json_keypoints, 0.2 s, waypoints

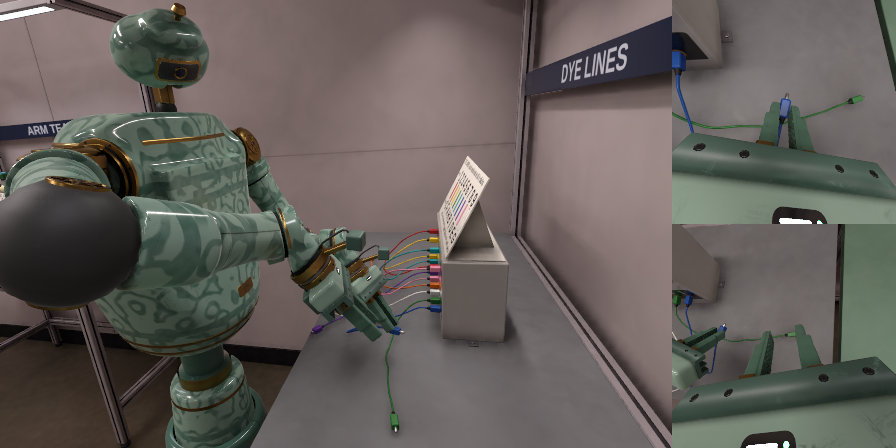R 443 -138 206, 59 17 -79, 26 -97 -1, 30. L 453 48 94, 58 -19 -79, -31 -95 0, 13. Base. Camera 531 -637 528, -25 93 -28, 97 23 -8
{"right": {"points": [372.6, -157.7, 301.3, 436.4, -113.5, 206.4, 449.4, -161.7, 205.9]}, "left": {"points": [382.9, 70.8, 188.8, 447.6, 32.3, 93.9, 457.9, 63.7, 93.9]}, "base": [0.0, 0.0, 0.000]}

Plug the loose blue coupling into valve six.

{"right": {"points": [372.6, -157.4, 301.4, 436.4, -113.4, 206.5, 449.4, -161.6, 206.0]}, "left": {"points": [388.0, 115.6, 213.1, 457.1, 88.1, 118.4, 462.1, 107.4, 118.6]}, "base": [0.0, -0.1, 0.000]}
